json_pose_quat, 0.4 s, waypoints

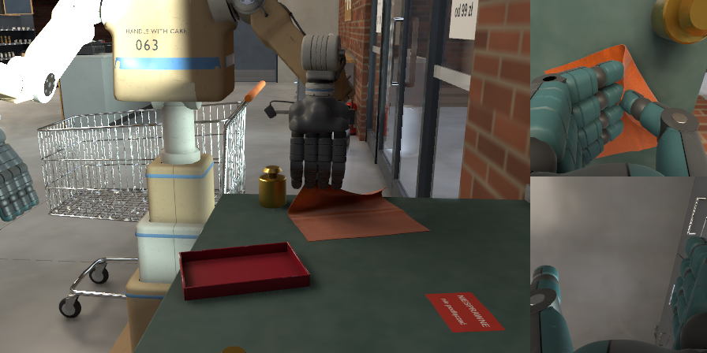R 662 -241 77, 0 0 -100, 0 100 0, 156, tips 0 -96 181, 43 93 184, 14 93 184, -14 93 184, -43 93 184. L 502 433 86, 3 -2 -100, -100 0 -3, 0, tips 0 14 179, 43 -4 178, 14 -5 178, -14 -5 178, -43 -4 178. Camera 1566 424 401, -96 -9 -28, -9 100 -1
{"right": {"position": [0.662, -0.241, 0.077], "rotation": [0.001, 0.000, -1.000, 0.002], "gripper": 0.156, "thumb": [0.000, -0.096, 0.181], "index": [0.043, 0.093, 0.184], "middle": [0.014, 0.093, 0.184], "ring": [-0.014, 0.093, 0.184], "little": [-0.043, 0.093, 0.184]}, "left": {"position": [0.502, 0.433, 0.086], "rotation": [0.005, -0.708, 0.706, -0.016], "gripper": 0.000, "thumb": [0.000, 0.014, 0.179], "index": [0.043, -0.004, 0.178], "middle": [0.014, -0.005, 0.178], "ring": [-0.014, -0.005, 0.178], "little": [-0.043, -0.004, 0.178]}}

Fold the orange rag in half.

{"right": {"rotation": [0.001, 0.000, -1.000, 0.001]}, "left": {"position": [0.547, 0.434, 0.066], "rotation": [-0.033, -0.708, 0.705, 0.027], "thumb": [0.000, 0.000, 0.173], "index": [0.043, 0.005, 0.173], "middle": [0.014, 0.005, 0.173], "ring": [-0.014, 0.005, 0.173], "little": [-0.043, 0.005, 0.173]}}
